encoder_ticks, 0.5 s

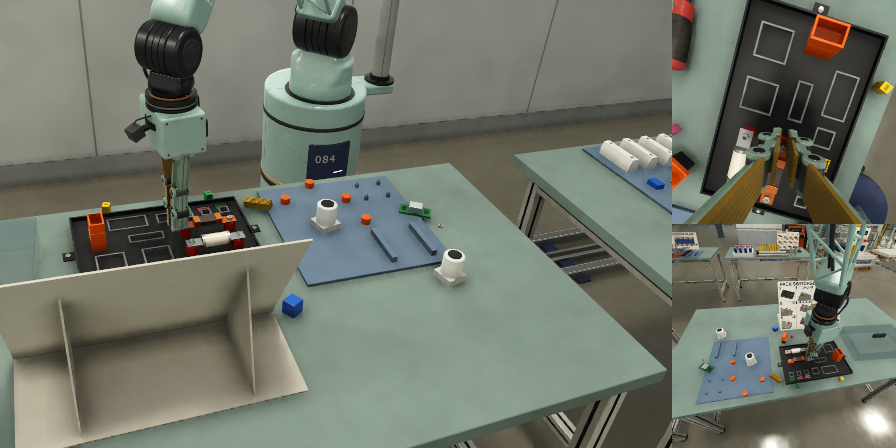R joints 44 35 107 1 38 36, 557 -508 856, 1 1 -100, -99 -16 -1, 9. Torso joints 5. Base. Camera 1671 -718 1617, -74 37 -56, 38 92 10
2551,2446,3270,2060,2476,2458,9,5,0,0,2048

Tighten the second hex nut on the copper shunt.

2555,2439,3287,2054,2467,3017,0,5,0,0,2048
